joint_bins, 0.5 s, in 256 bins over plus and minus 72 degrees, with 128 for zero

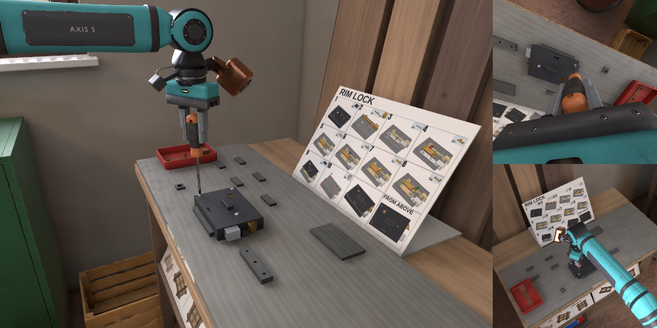R joints -3 0 92 0 87 -33, 662 34 209, 1 0 -100, -59 80 -1, 33. Camera 464 -708 478, 37 84 -41, 92 -40 0

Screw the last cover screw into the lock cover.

128 128 128 128 128 204 54
